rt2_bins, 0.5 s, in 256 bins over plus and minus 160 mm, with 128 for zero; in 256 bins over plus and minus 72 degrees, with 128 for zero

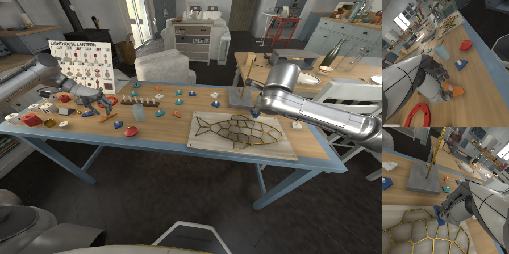R 644 -235 70, 6 7 -100, 86 -51 1, 1, tips 17 41 134, 26 55 135, 6 61 135, -11 47 60. L 584 522 32, 2 -7 -100, -30 95 -7, 35, tips 14 -25 134, 25 -76 135, 6 -76 135, -11 -43 72. Base. Head 7 45. Camera 135 11 442, 69 9 -71, 13 -99 0

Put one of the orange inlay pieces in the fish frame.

0 99 89 118 129 130 105 255 127 128 128 128 128 128 128 128 128 128 128 128 128 128 128 128 128 128 170 128 128 128 128 128 128 128 128 128 128 128 128 128 128 128 128 128
